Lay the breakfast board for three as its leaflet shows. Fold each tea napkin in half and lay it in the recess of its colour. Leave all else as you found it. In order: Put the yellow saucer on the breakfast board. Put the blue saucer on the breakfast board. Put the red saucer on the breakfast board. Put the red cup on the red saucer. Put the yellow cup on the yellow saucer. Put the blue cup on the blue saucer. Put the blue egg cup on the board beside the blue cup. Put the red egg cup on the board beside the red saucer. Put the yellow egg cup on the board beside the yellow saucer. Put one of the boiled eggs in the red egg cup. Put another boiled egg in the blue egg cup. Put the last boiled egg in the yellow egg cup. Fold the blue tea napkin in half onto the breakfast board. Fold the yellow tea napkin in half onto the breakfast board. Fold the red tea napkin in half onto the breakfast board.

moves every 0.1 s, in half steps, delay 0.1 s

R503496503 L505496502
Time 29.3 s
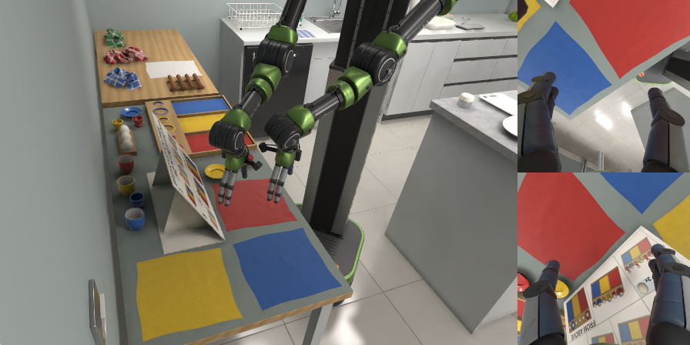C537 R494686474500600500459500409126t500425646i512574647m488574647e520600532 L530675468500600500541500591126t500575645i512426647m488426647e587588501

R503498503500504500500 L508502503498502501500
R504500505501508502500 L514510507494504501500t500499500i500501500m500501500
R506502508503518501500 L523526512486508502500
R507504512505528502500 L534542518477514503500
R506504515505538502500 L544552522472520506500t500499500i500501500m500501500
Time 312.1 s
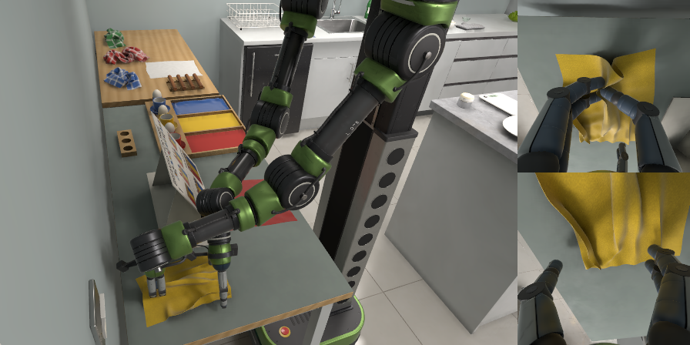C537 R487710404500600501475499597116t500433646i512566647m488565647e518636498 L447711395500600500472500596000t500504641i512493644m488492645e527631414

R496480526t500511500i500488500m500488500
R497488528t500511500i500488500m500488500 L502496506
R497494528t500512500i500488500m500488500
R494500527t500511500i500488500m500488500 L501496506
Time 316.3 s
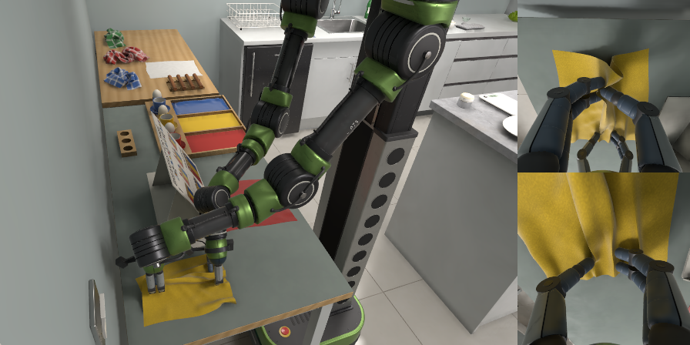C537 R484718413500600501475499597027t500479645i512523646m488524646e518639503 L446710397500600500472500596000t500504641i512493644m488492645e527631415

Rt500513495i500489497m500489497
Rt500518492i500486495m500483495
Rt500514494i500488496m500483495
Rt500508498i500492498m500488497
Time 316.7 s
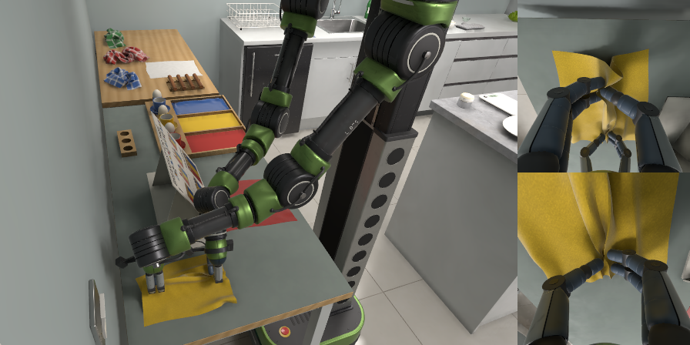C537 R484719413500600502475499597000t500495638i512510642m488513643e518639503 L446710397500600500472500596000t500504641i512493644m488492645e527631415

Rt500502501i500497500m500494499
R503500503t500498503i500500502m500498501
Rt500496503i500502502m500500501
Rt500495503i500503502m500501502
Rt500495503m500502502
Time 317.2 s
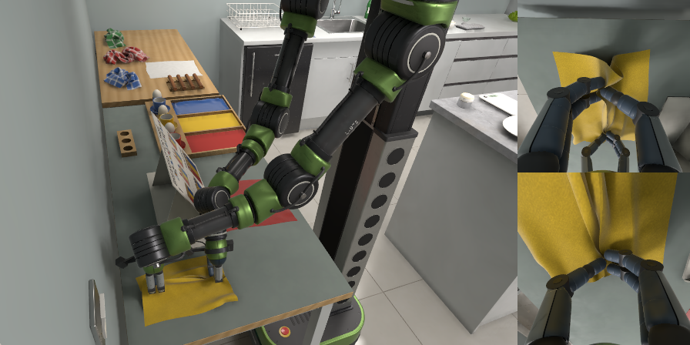C537 R484718413500600501475499597000t500493641i512510644m488511644e519639503 L446710397500600500472500596000t500504641i512493644m488492645e527631415

Ri500503502
Rt500497502i500503502m500502502
Rt500497502
Rm500502501
R503504507t500496501i500504501m500504501
R502504510t500494501m500503501 L503494503
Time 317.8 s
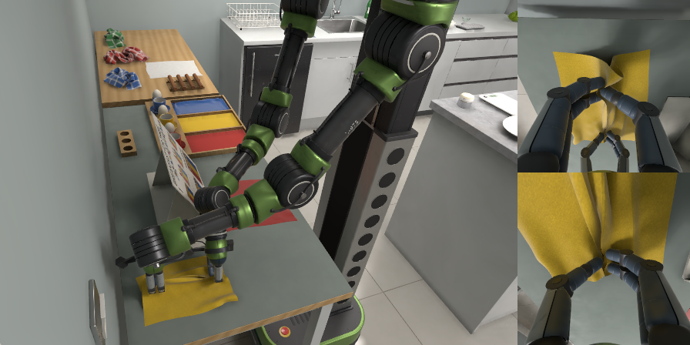C537 R484718413500600501475499597004t500490644i512511645m488512645e519639503 L446710397500600500472500596000t500504641i512493644m488492645e527631415

R502504514t500485502i500512501m500511501 L506492504
R500504515t500492502i500505501m500505501 L506490504
R500504515t500484502i500514502m500514502 L506490504
R500504515t500489502i500508502m500508502 L503488503
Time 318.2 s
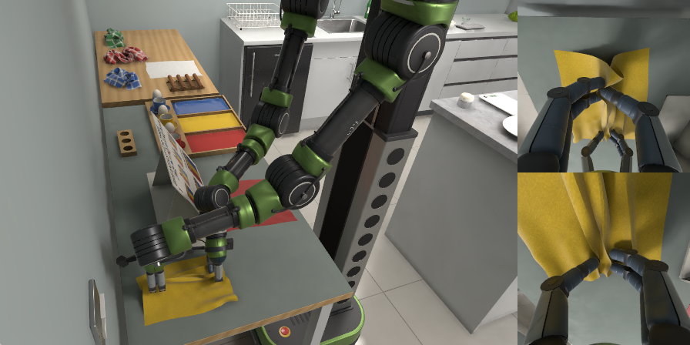C537 R484718414500600501475499597018t500483644i512518646m488518646e519640505 L447709397500600500472500596000t500504641i512493644m488492645e528632415

R500504515500500500500t500480501i500517501m500517501 L503490503
R500504515t500487501i500511501m500511501 L503490503
R500506515t500480500i500519500m500519500 L503490503
R500506515t500483499i500517499m500517499 L503490503
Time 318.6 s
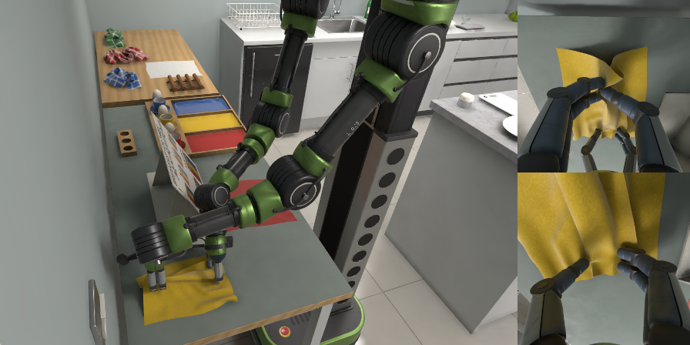C537 R483718416500600501475499597041t500469645i512528646m488528646e519640506 L447708397500600500472500596000t500504641i512493644m488492645e529632416

Ri500516499m500516499
Rt500491500i500509500m500510500 L503496503
Rt500509500i500494500m500493500
Rt500522498i500484499m500482499
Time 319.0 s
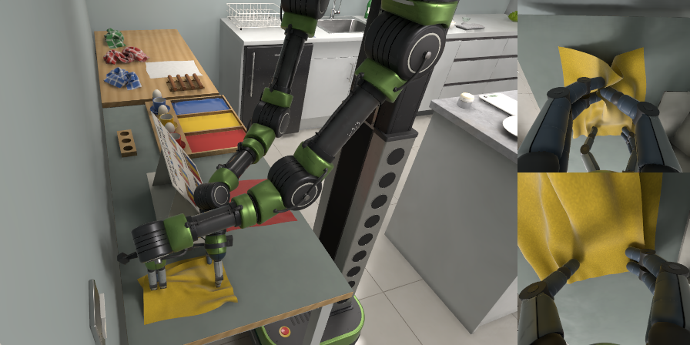C537 R483718417500600501475499597065t500457644i512537646m488540646e520641507 L447707398500600500472500596000t500504641i512493644m488492645e530633416

Rt500531493i500477496m500475496
Rt500526494m500478496
Rt500514497i500488498m500483498
Rt500502502i500496501m500493501
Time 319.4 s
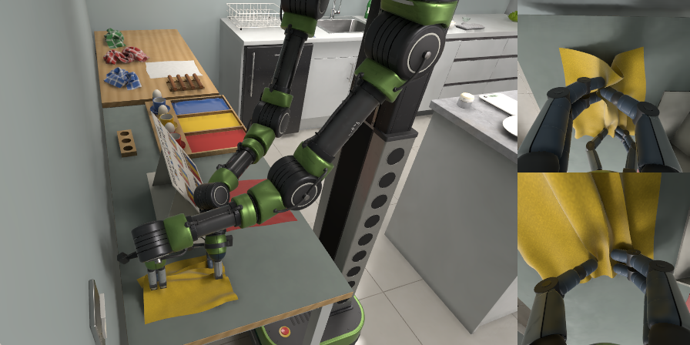C537 R483719417500600501475499597012t500486639i512516642m488517642e520641507 L447707398500600500472500596000t500504641i512493644m488492645e530633416

Rt500497504i500499502m500498502
Rt500496503i500500502
Rt500496503i500501502m500500502
Rt500496502
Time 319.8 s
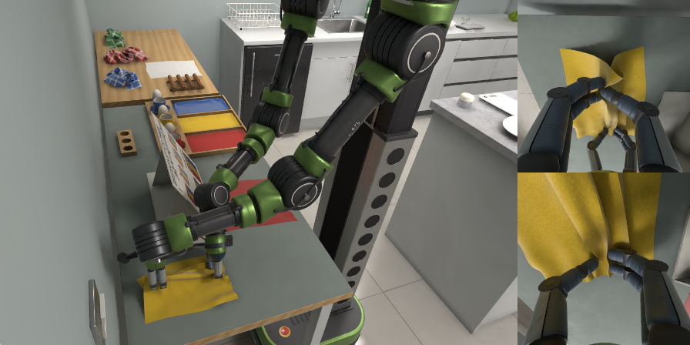C537 R483718417500600501475499597014t500484643i512514644m488515644e520641507 L447707398500600500472500596000t500504641i512493644m488492645e530633416

Ri500502502m500501502
hold
hold
Rt500497501
hold
hold
Ri500502501m500501501
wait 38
Rt500500501i500500501m500499500
Rt500506499i500496499m500495499
Rt500511496i500492497m500491497
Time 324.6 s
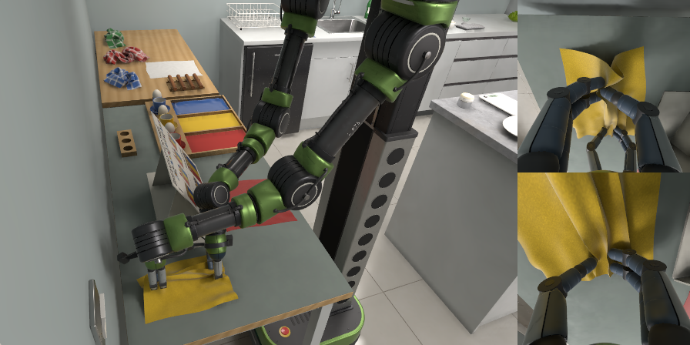C537 R483718417500600501475499597017t500481644i512515646m488516646e520641507 L447707398500600500472500596000t500504641i512493644m488492645e530633416

Rt500512496i500490497m500491497
Rt500513494i500487495m500489496
Rt500509497i500489497
Rt500512495i500488496m500488496
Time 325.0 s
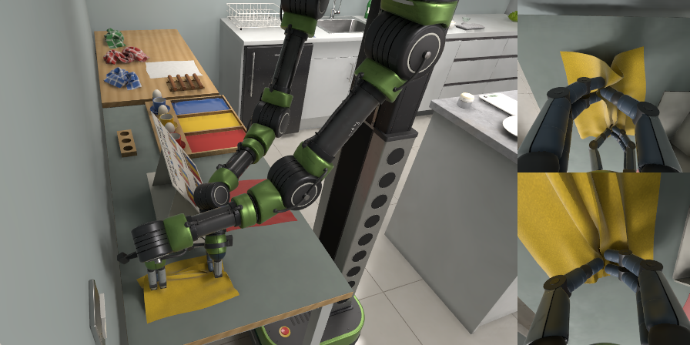C537 R483719417500600501475499597000t500493640i512507643m488507643e520641507 L447707398500600500472500596000t500504641i512493644m488492645e530633416

Rt500511495i500489496
Rt500512494i500488495m500487495
Rt500513493m500486494
Ri500488494
hold
Rm500486494
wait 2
R502498499i500487494 L501494502
R502494499 L500490504
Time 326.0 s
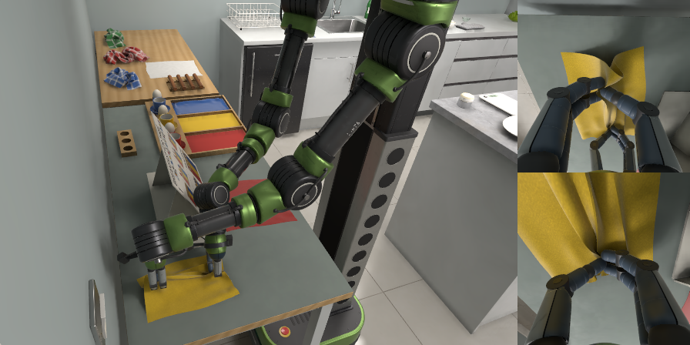C537 R483718417500600501475499597000t500495640i512505644m488506644e520641507 L447707398500600500472500596000t500504641i512493644m488492645e530633416

R502486499 L500488504
R502480499t500513493 L500486504
R502474499m500487494 L500482504
R500470500 L499478507
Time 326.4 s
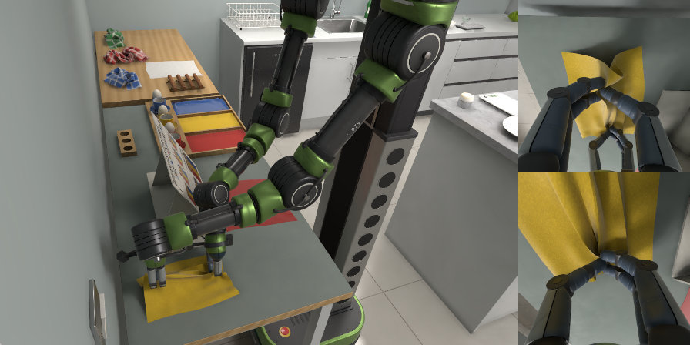C537 R483716417500600501475499597000t500496640i512503643m488505644e520641507 L447705398500600500472500596000t500504641i512493644m488492645e530633416

R499468498t500513494 L499476509
R499468498m500487493 L501478508
R500476500i500488494 L502484506
Rt500513493m500486493 L502490504
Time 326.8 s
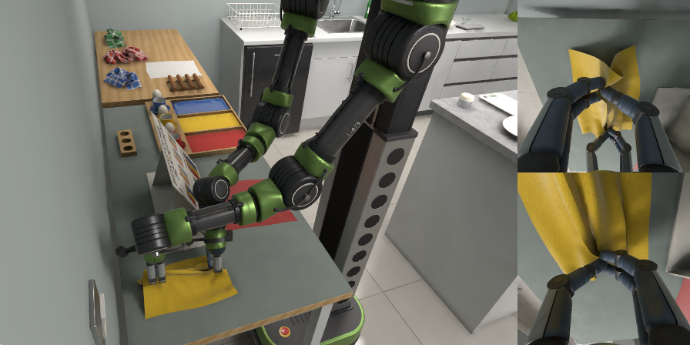C537 R483711416500600501475499597000t500496640i512503643m488505645e520641508 L447702399500600500472500596000t500504641i512493644m488492645e531634417

R501494502
Rt500513493i500488495
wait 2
Rt500514493i500488494m500485493
hold
Rm500485492
hold
Rt500514492i500487493m500484492
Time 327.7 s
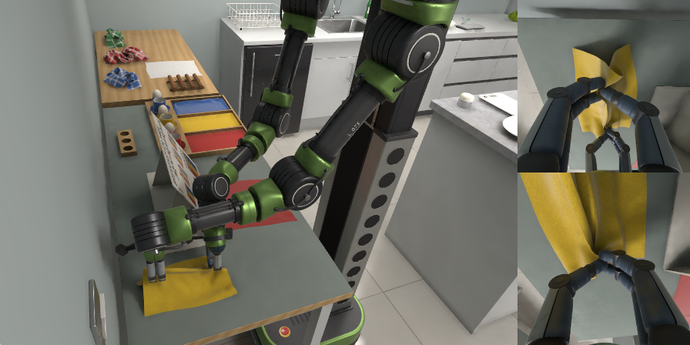C537 R483710416500600501475499597000t500497641i512502644m488504645e520641508 L447701399500600500472500596000t500504641i512493644m488492645e531634417

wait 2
R501492502 L501494502500498500500
R502486504500498500500 L502490504
R502474504500496500500 L502482504500496500500
R501468506500494500500 L502478504
R501460506498494501500 L500474504499496498500
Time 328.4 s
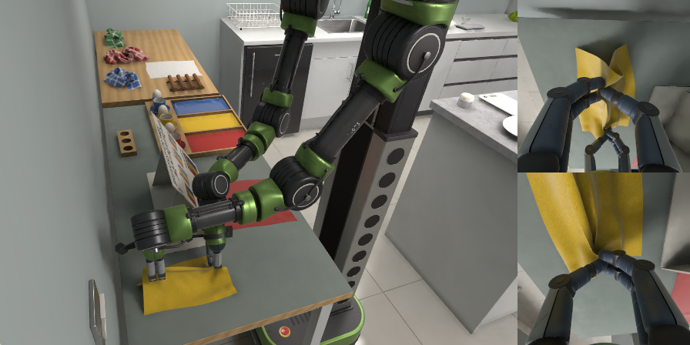C537 R483707416500600501474499596000t500497641i512501644m488504645e520641508 L447699399500600500471500596000t500504641i512493644m488492645e531634417

R501460506498492501500 L500472504500496500500
R502458506500492500500 L500470504500494500500
R502458504500492500500 L500470504500494500500
R502456506499492498500 L500468504500494500500
